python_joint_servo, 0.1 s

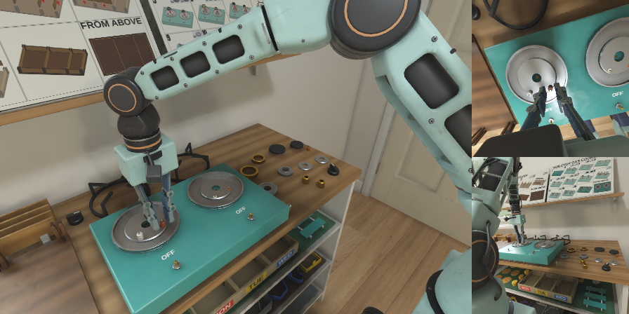R joints -11 41 29 77 -20 67 42, 536 288 874, 0 1 -100, 0 -100 -1, 22. Torso joints 231. Base. Camera 101 426 1291, 66 -53 -53, -64 -77 -2
arm.servo_j([-0.201, 0.714, 0.512, 1.339, -0.351, 1.174, 0.739])
arm.gripper.move(0.022)
torso.move(0.231)
base.move(0.000, 0.000, 0.000)

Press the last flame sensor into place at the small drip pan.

arm.servo_j([-0.194, 0.697, 0.516, 1.324, -0.342, 1.203, 0.726])
